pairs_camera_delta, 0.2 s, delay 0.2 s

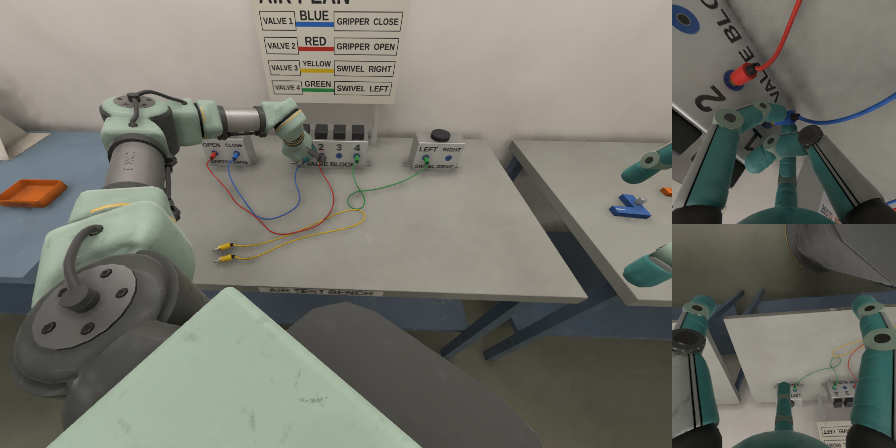R 300 9 197, 0 65 76, -80 -45 39, 142, tips 0 -82 147, 71 41 147, -71 41 147. L -109 -213 815, 4 15 99, -6 99 -15, 19, tips 0 -28 101, 11 0 141, -13 -1 143. Base. Head 36 49. Camera 541, 0 -65 -76

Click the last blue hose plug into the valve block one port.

R: position x=+0 y=+0 z=+0 index index_x=+0 index_y=+0 index_z=+0 middle middle_x=+0 middle_y=+0 middle_z=+0 | L: position x=+0 y=-4 z=+3 rotation rx=+0.3 ry=+0.0 rz=+0.1 grip=-14 thumb thumb_x=+0 thumb_y=+0 thumb_z=+0 index index_x=-17 index_y=+1 index_z=-9 middle middle_x=+18 middle_y=+1 middle_z=-9 | base forward=+0 left=+0 turn_left=+0.0
